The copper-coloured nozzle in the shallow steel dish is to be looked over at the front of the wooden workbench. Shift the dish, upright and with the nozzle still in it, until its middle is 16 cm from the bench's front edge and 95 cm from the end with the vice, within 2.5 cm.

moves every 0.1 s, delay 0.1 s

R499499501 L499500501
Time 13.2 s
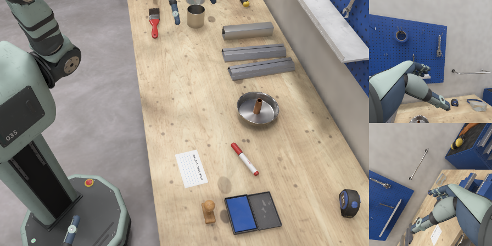C552 R459645298554486583581535454081t513490603i518589604m503590605r489590602e344628282 L504611423551545427415540465080t513510603i518411604m503411605r489410602e408588415

L502503503499498502500t500497501i500503501m500504500r500504500
L506507506497496504500t500493501i500507501m500507500r500507500
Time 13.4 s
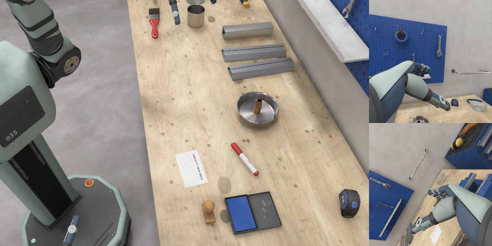C552 R459644298554486583581535454081t513490603i518589604m503590605r489590602e344628282 L504611423552545427415539464080t513510603i518412604m503411605r489411602e408588415

L512515511495492507500t500490501i500510501m500510500r500510500
L519523516493489510500t500489500i500510500m500511500r500510500e524508486
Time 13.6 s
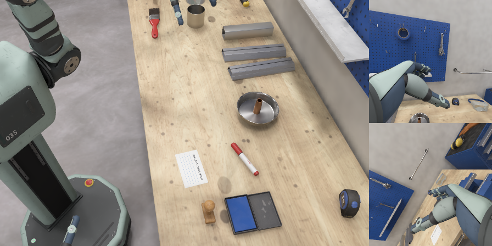C552 R459644298554486583581535454081t513490603i518589604m503590605r489590602e344628282 L506614425553545428416534459073t513503605i518419606m503417605r490417602e410588414

L525530519492487511500t500490500i500510500m500511500r500511500e533511484
L528534521492487512500t500489500i500510500m500511500r500511500e534511489
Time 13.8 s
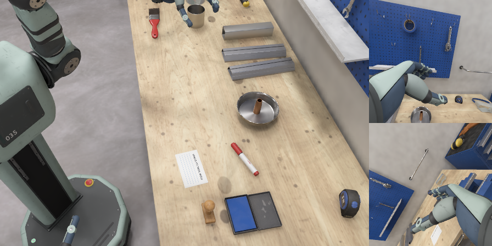C552 R459644297554486583581535453081t513490603i518589604m503590605r489590602e344628282 L512620429556546431417524449059t513497605i518425606m503425605r490424602e417591410

L528537523492487512500t500489500i500511500m500511500r500511500e532511495
L527537523491486512500t500489500i500511500m500511500r500511500e532512496
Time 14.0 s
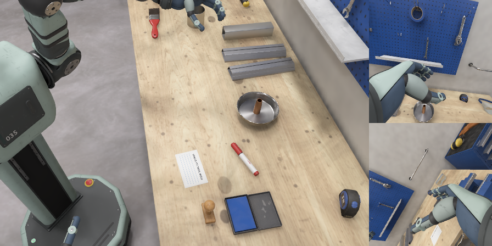C552 R459645297554486583581535453081t513490603i518589604m503590605r489590602e344628282 L518628433558547433421514440046t513490605i518432606m503432605r490431602e424593410

L527538522491486512500t500499500i500500499m500501500r500506500
L526538521492486512500t501487498i500506499m500503499r500505500e529512501
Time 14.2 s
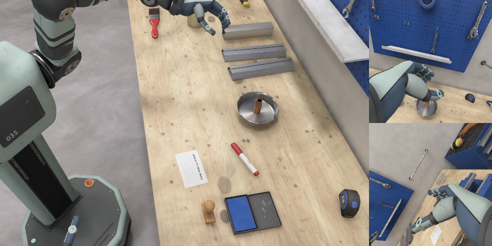C552 R459644298554486583581535453081t513490603i518589604m503590605r489590602e344628282 L524636438561548436427502432037t513486605i518436605m503436605r490437602e430595409

L526539520492487512500t500501500i500503500m500502500r500501500e528513503
L525540519492487512500t500498500i500504500m500505500r500502500
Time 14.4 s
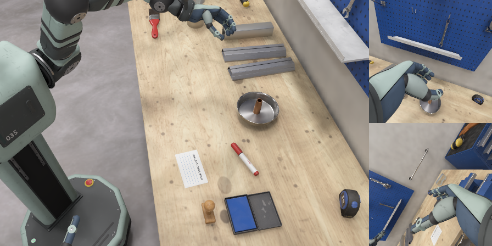C552 R459645298554486583581535453081t513490603i518589604m503590605r489590602e344628282 L530645442562550439434492426030t513481604i518439605m503437605r490438602e436597410

L524541519492486512500t500494499i500503500m500502500
L523541519492486512500t502477493i500511497m500505498
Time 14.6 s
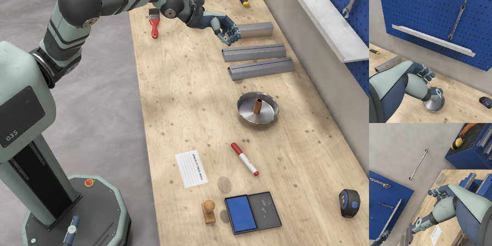C552 R459644298554486583581535453081t513490603i518589604m503590605r489590602e344628282 L535654446563552443443482420029t513481604i518440605m503439605r490439602e442601411

L523541518492486512500t499500500i500500501m500501500
L522542517492486512500t499507502i500497501
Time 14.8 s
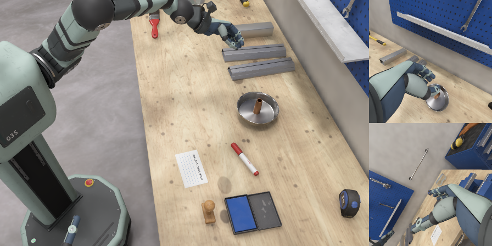C552 R459644298554486583581535453081t513490603i518589604m503590605r489590602e344628282 L540663450564554446453472416013t514470601i518445604m503441604r490439602e449605413

L521543516492487512500
L520544515492487512500e529525513
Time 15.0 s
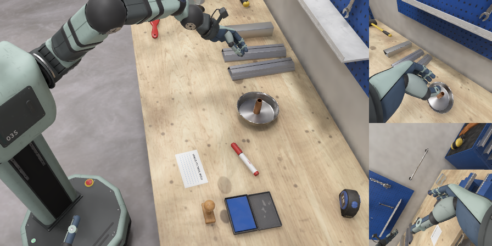C552 R459644298554486583581535453081t513490603i518589604m503590605r489590602e344628282 L545672453564557449464463414026t512479604i518441605m503440605r490440602e454609416

L519545515492487512500e528527514
L518545514492487512500e527528518
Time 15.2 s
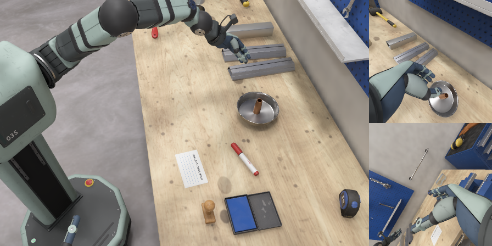C552 R459644298554486583581535453081t513490603i518589604m503590605r489590602e344628282 L549682456564560452476456414028t512481605i518440605m503440605r490440602e461614420

L515541512492486512500
L512535510492486511500
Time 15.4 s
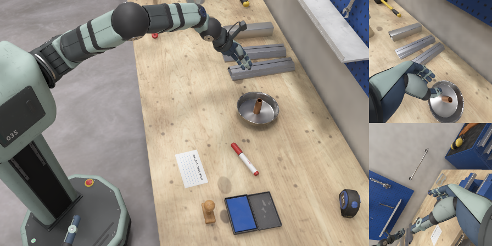C552 R459644298554486583581535453081t513490603i518589604m503590605r489590602e344628282 L553691459563563455490449415028t512481605i518440605m503440605r490440602e466620424

L508526507493488510500
L505517505495491508500
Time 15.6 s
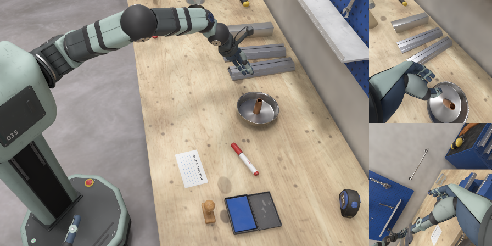C552 R459644298554486583581535453081t513490603i518589604m503590605r489590602e344628282 L555698461562565457502444417028t512481605i518440605m503440605r490440602e469624428

L502508503497495505500
L500503501
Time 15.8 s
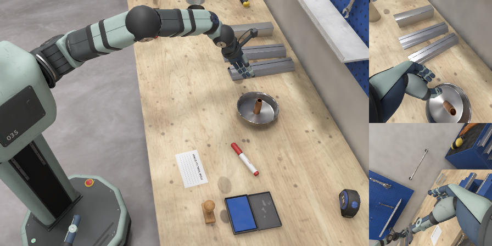C552 R459644298554486583581535453081t513490603i518589604m503590605r489590602e344628282 L556700462561567458508442419028t512481605i518440605m503440605r490440602e470625431

hold
hold
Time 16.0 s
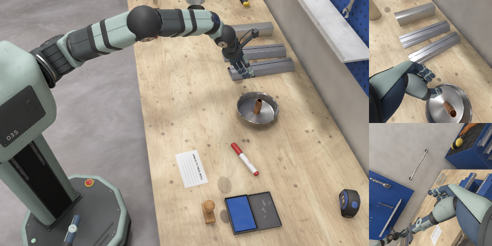C552 R459644298554486583581535453081t513490603i518589604m503590605r489590602e344628282 L556700462561567458508442419028t512481605i518440605m503440605r490440602e470626431

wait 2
L498499500
L498498500
L498498500
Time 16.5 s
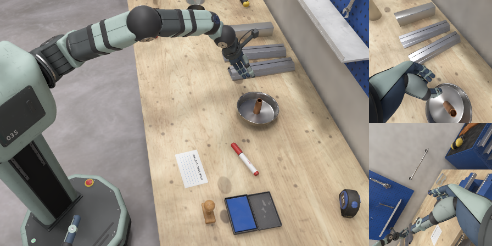C552 R459644298554486583581535453081t513490603i518589604m503590605r489590602e344628282 L556700462561567458508442419028t512481605i518440605m503440605r490440602e470625431

hold
hold
L499500500
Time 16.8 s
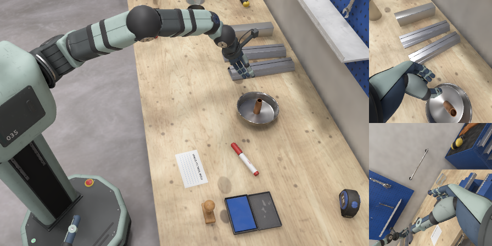C552 R459644298554486583581535453081t513490603i518589604m503590605r489590602e344628282 L556700462561567458508442419028t512481605i518440605m503440605r490440602e470625431

L499506499
L498513499
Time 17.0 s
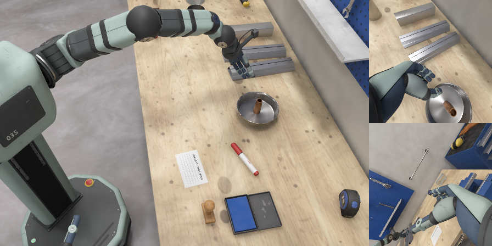C552 R459644298554486583581535453081t513490603i518589604m503590605r489590602e344628282 L556701461561567458508442419028t512481605i518440605m503440605r490440602e470626431

L498521498
L500527496
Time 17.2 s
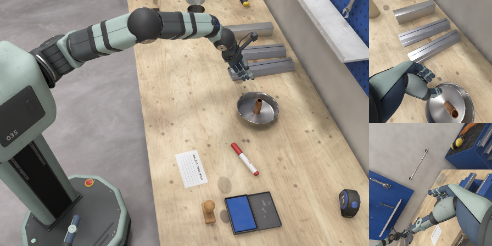C552 R459644298554486583581535453081t513490603i518589604m503590605r489590602e344628282 L556705461561567458508442419028t512481605i518440605m503440605r490440602e471628431

L502530493
L504529491t500497500i500502500m500501500r500502500
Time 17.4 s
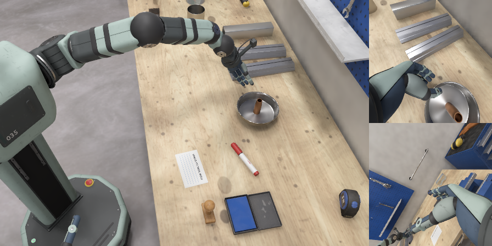C552 R459644298554486583581535453081t513490603i518589604m503590605r489590602e344628282 L556712460561567458508442419028t512481605i518440605m503440605r490440602e472632430

L505523490t500494500i500505500m500505500r500505500e506521495
L504517490t500494500i500505500r500505500e506519496
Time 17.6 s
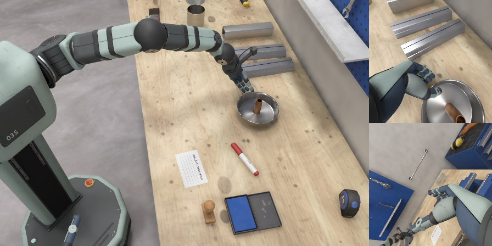C552 R459644298554486583581535453081t513490603i518589604m503590605r489590602e344628282 L558718458561567458508442419023t512478605i518442605m503442605r490442602e474636429

L504512492t500495500i500506500m500505500r500505500
L503507494t500495500i500506500m500505500r500505500
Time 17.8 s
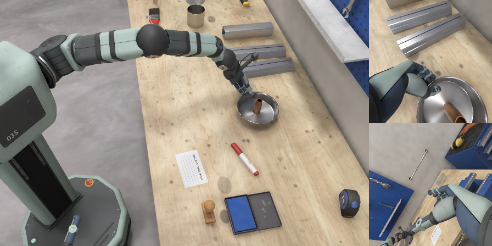C552 R459644298554486583581535453081t513490603i518589604m503590605r489590602e344628283 L559720456561567458508442419017t513475605i518446606m503445605r490445602e475639429

L500503497t500495500i500506500m500505500r500505500
L499500499t500495500i500506500m499500500r500505500
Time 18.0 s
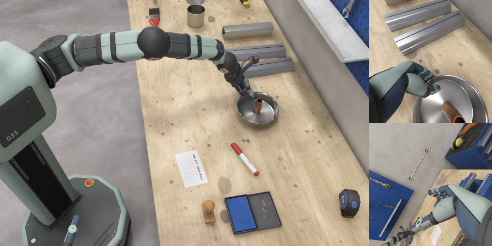C552 R459644298554486583581535453081t513490603i518589604m503590605r489590602e344628282 L559721455561567458508442419011t513472605i518449606m503448605r490448602e475640429

Lt500495500i500500499m500499500r500505500
R499500500 Lt500495500r500505500
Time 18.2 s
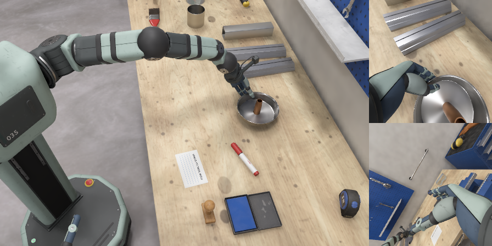C552 R459644298554486583581535453081t513490603i518589604m503590605r489590602e344628282 L559722455561567458508442419008t513469605i518450606m503447605r490451602e475640429

L499499499t500495500r500501500
Lt500496498i500504499m500502499r500502499
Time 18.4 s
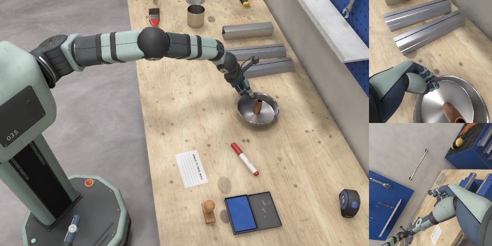C552 R459645298554486583581535453081t513490603i518589604m503590605r489590602e344628282 L559722455561567458508442419005t513466605i518449605m503447605r489452603e475640429

Lt501494497i500506499m500503499r500502499
hold
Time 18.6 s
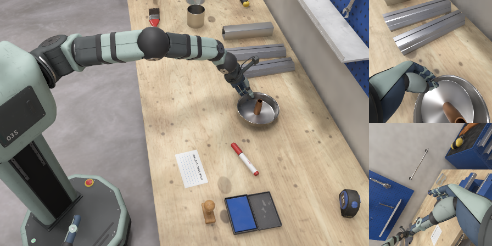C552 R459645298554486583581535453081t513490603i518589604m503590605r489590602e344628282 L559722455561567458508442419001t513463603i518452605m503449605r489452602e475640429

Lt501495498i500505499m500502500
Lt501494498
Lt501493498i499505499
Lt501492497i499506498m500502499
Lt501491497i499507498m500503499r501502499
Lt501490496i499508497
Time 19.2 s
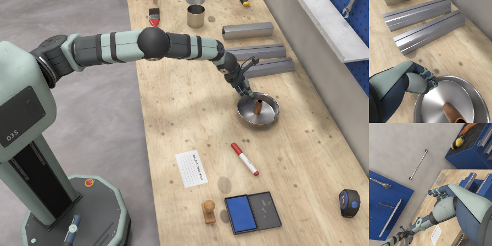C552 R459644298554486583581535453081t513490603i518589604m503590605r489590602e344628282 L559722455561567458508442419000t512462603i518453605m503450605r490453602e475640429

Lt501489496
Lt502487495i500509497m500503499
Lt502486494i500509496m500504498
Lt502485493i500510496
Lt502484493i499511496m501505498r500502499
hold
Lt503483492i499512495
Lt503481491i499513494m500506498
hold
Lt503479489i499514494m500506497
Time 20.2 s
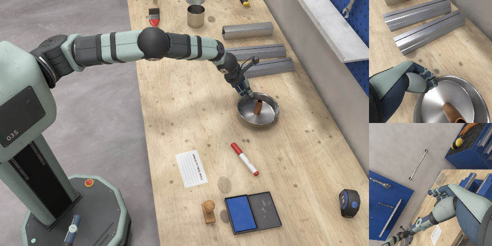C552 R459645298554486583581535453081t513490603i518589604m503590605r489590602e344628282 L559722455561567458508442419000t513462604i518453605m503450605r490453602e475640429

hold
Lt504477488i498515493m500507497r500502499
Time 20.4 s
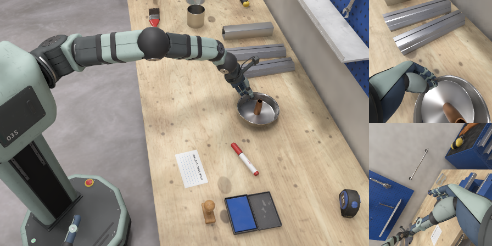C552 R459645298554486583581535453081t513490603i518589604m503590605r489590602e344628282 L559722455561567458508442419000t513462603i520454605m503450605r490453602e475640429

hold
Lt504476487i496516493
Lt504475485i497516492m501508496
hold
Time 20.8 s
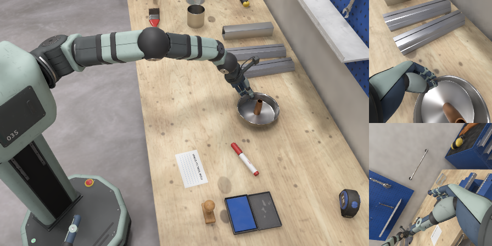C552 R459645298554486583581535453081t513490603i518589604m503590605r489590602e344628282 L559722455561567458508442419000t512462603i518454605m503450605r490453602e475640429

Lt505473484i498518491r500503499
hold
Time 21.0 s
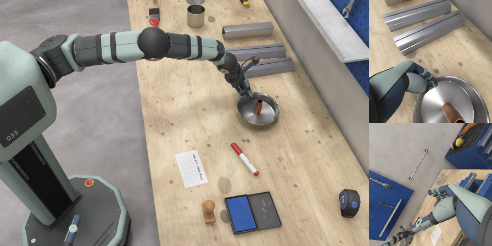C552 R459645298554486583581535453081t513490603i518589604m503590605r489590602e344628282 L559722455561567458508442419000t511462603i516454605m504451604r490453601e475640429

Lt507471483i500519491m500509496
Lt507470482i498519490
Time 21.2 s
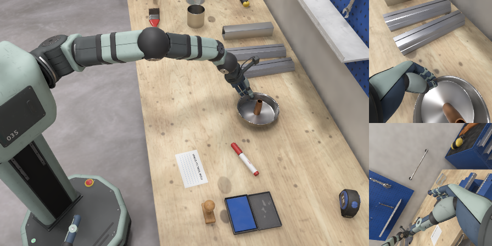C552 R459645298554486583581535453081t513490603i518589604m503590605r489590602e344628282 L559722455561567458508442419000t512462603i518454605m504451604r489453601e475640428

Lt507469481
Lt507469480i498520490m501510496
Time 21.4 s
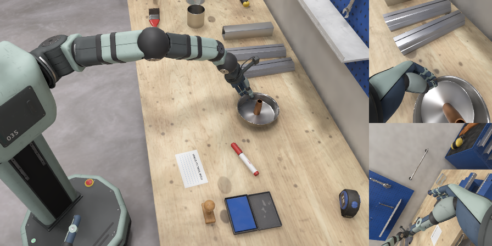C552 R459645298554486583581535453081t513490603i518589604m503590605r489590602e344628282 L559722455561567458508442419000t512462603i519454605m503451604r489453601e475640428

Lt507468479i497521489m501510495
hold
Lt507467477i498522488m501511495r501503499
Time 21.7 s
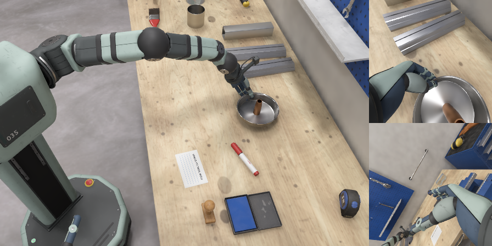C552 R459645298554486583581535453081t513490603i518589604m503590605r489590602e344628282 L559722455561567458508442419000t512462603i518454605m503451604r489453601e475640428

Lt508466476i498522487
hold
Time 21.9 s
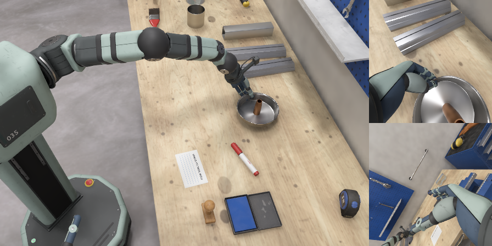C552 R459645298554486583581535453081t513490603i518589604m503590605r489590602e344628282 L559722455561567458508442419000t512462603i518454605m504451605r490453602e475640428

L498498501t508465474i498524486m500512494
hold
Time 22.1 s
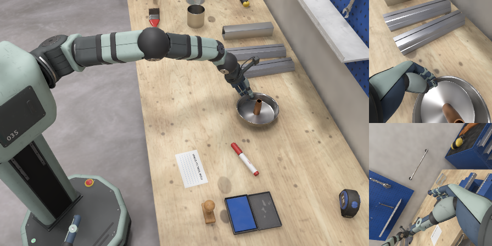C552 R459645298554486583581535453081t513490603i518589604m503590605r489590602e344628282 L559722455561567458508442419000t512462603i518454605m504451605r490453602e475640428

hold
L498495500
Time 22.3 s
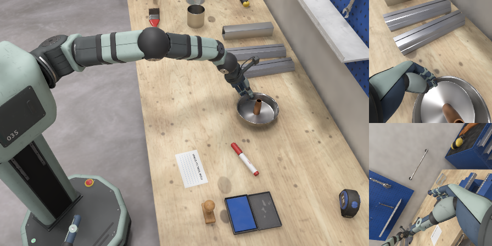C552 R459645298554486583581535453081t513490603i518589604m503590605r489590602e344628282 L559722455561567458508442419000t512462603i518454605m502451604r490453602e475640428

L498491500
L498485500499500499500
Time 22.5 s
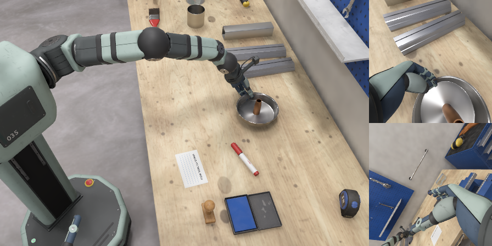C552 R459645298554486583581535453081t513490603i518589604m503590605r489590602e344628282 L559721455561567458508443419000t511462603i518454605m502451605r490453602e474639428

L498482500
L498482500
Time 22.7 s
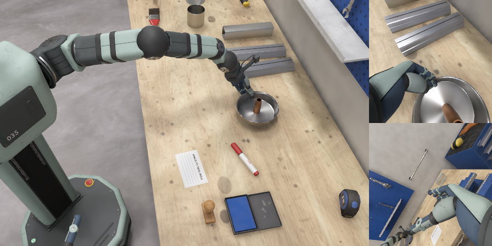C552 R459645298554486583581535453081t513490603i518589604m503590605r489590602e344628282 L559718455561567458508442419000t511462603i518454605m502451605r490453602e474637428

L498486500499500500500
L499491500
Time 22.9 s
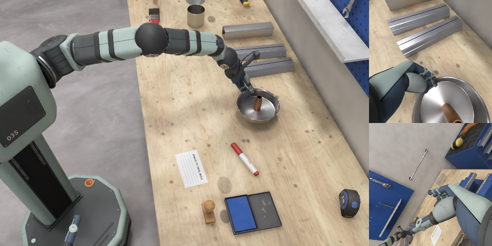C552 R459644298554486583581535453081t513490603i518589604m503590605r489590602e344628282 L559715455561567458508442419000t511462603i518454605m502451605r490453602e473635428

hold
hold
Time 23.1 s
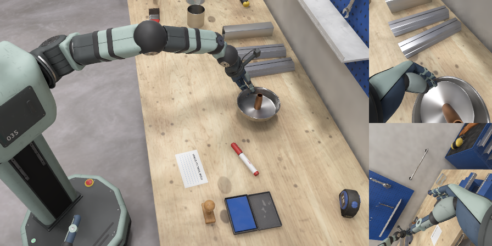C552 R459644298554486583581535453081t513490603i518589604m503590605r489590602e344628282 L559714455561567458508442419000t511462603i518454605m502451605r490453602e473635429

Lt510465475
L497498500
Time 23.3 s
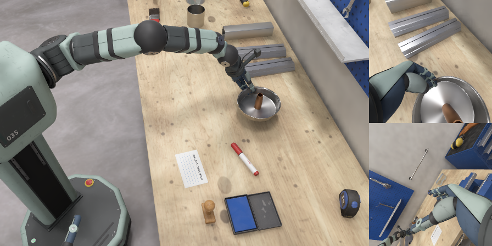C552 R459645298554486583581535453081t513490603i518589604m503590605r489590602e344628282 L559714455561567458508442419000t512462603i518454605m502451605r490453602e473635429

L492498502
L486498505
